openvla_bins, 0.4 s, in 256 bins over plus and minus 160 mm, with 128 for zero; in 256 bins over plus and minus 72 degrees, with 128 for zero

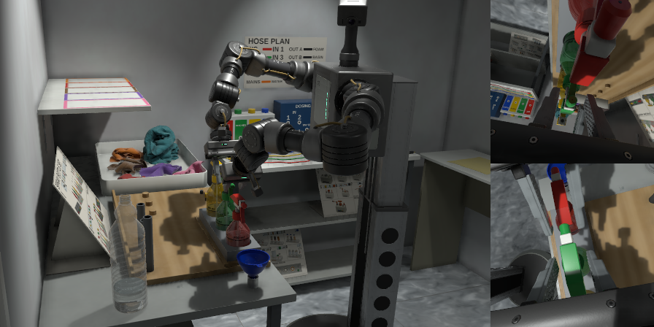R -57 49 1501, 14 97 -20, -95 7 -32, 42. L -35 69 1447, -25 48 84, -95 8 -32, 36. Base. Camera 695, 2 -96 -29

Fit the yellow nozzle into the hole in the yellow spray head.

128 122 128 128 128 128 98 134 120 115 129 127 127 84 128 128 128
